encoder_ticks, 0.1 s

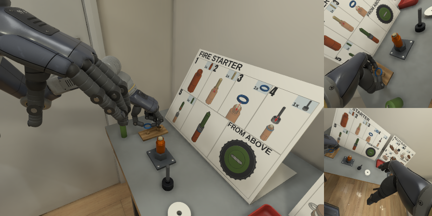R joints -62 63 34 115 -58 -115 -17, 424 -52 283, 0 0 -100, 100 0 0, 96, tips 15 -12 123, 21 106 124, 4 106 125, -13 107 122, -28 104 102. L joints 53 38 -64 92 34 -70 2, 546 227 36, 0 0 -100, -97 26 0, 14, tips 17 -27 107, 17 -66 108, 6 -45 64, -10 -42 58, -22 -41 52. Torso joints 560. Camera 498 -287 421, 16 84 -51, 98 -20 -1
1342,2766,2431,3352,1387,735,1856,96,15,-12,123,21,106,124,4,106,125,-13,107,122,-28,104,102,2651,2482,1321,3095,2435,1246,2074,14,17,-27,107,17,-66,108,6,-45,64,-10,-42,58,-22,-41,52,560

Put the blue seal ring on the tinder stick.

1342,2766,2431,3352,1387,735,1856,96,15,-12,123,21,106,124,4,106,125,-13,107,122,-28,104,102,2641,2493,1330,3106,2439,1228,2086,0,17,-28,105,18,-62,107,6,-45,64,-11,-42,57,-21,-41,53,560
